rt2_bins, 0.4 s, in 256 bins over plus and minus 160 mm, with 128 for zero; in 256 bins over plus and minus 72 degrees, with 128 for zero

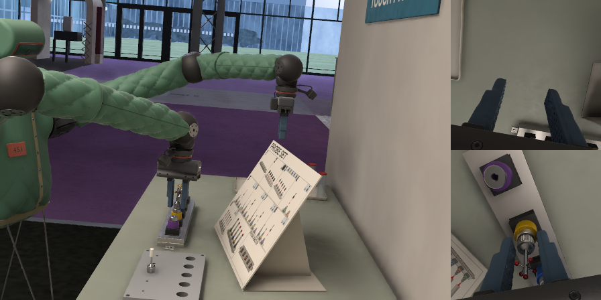R 690 -45 925, 0 0 -100, -99 -14 0, 26. L 873 329 1092, 0 0 -100, 30 -95 0, 46. Base. Camera 1301 -1466 1375, -32 93 -19, 94 34 8

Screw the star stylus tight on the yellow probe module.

0 128 128 128 128 128 139 194 128 128 128 128 128 128 149 128 128 128
